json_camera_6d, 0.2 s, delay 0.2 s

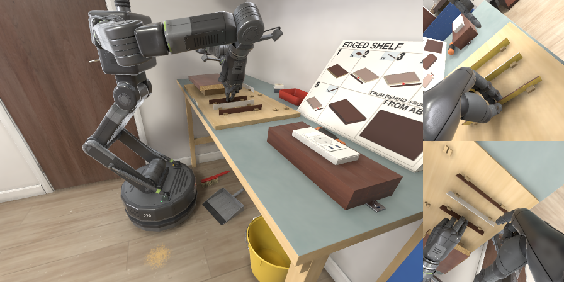R 61 -239 681, -27 -24 93, 10 96 27, 72, tips 15 -12 123, 15 106 123, 6 43 75, -10 41 66, -21 39 59. L 81 -201 877, 3 87 49, -28 -46 84, 0, tips 15 -39 124, 24 -52 126, 6 -52 125, -10 -40 65, -21 -39 59. Base. Camera 1147, -3 -87 -49
{"right": {"position": [0.061, -0.239, 0.681], "rotation": [0.957, -0.164, 0.239, 0.095, 0.957, 0.273], "gripper": 0.072, "thumb": [0.015, -0.012, 0.123], "index": [0.015, 0.106, 0.123], "middle": [0.006, 0.043, 0.075], "ring": [-0.010, 0.041, 0.066], "little": [-0.021, 0.039, 0.059]}, "left": {"position": [0.081, -0.201, 0.877], "rotation": [-0.958, 0.162, -0.235, -0.284, -0.460, 0.841], "gripper": 0.000, "thumb": [0.015, -0.039, 0.124], "index": [0.024, -0.052, 0.126], "middle": [0.006, -0.052, 0.125], "ring": [-0.010, -0.040, 0.065], "little": [-0.021, -0.039, 0.059]}, "base": [0.000, 0.000, 0.000]}

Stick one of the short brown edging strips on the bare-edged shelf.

{"right": {"position": [0.059, -0.241, 0.690], "rotation": [0.957, -0.163, 0.240, 0.095, 0.957, 0.273], "gripper": 0.059, "thumb": [0.015, -0.001, 0.125], "index": [0.015, 0.094, 0.125], "middle": [0.006, 0.043, 0.075], "ring": [-0.010, 0.041, 0.065], "little": [-0.021, 0.039, 0.059]}, "left": {"position": [0.081, -0.204, 0.876], "rotation": [-0.958, 0.162, -0.235, -0.284, -0.460, 0.841], "gripper": 0.000, "thumb": [0.016, -0.050, 0.120], "index": [0.022, -0.046, 0.123], "middle": [0.006, -0.046, 0.122], "ring": [-0.010, -0.040, 0.061], "little": [-0.020, -0.040, 0.054]}, "base": [0.000, 0.000, 0.000]}
